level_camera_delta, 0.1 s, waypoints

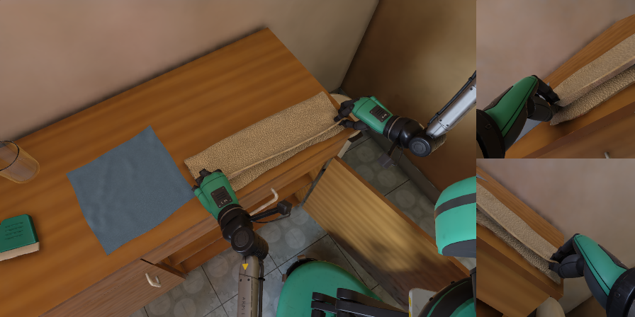R 275 697 454, -34 86 37, -55 -50 66, 0, tips 16 41 125, 21 53 126, 2 51 125, -12 47 121, -28 49 109. L -65 698 269, -26 87 43, 44 50 -75, 0, tips 10 -44 122, 19 -55 126, 2 -58 126, -12 -49 122, -28 -50 110. Camera 1518, -1 90 44, 100 1 0

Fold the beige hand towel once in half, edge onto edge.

R504501493500500499500t503534482i499479490m502491495r500500500l500501499 L506503488500499500500t509475487i501518491m503511495r500500500l500499500
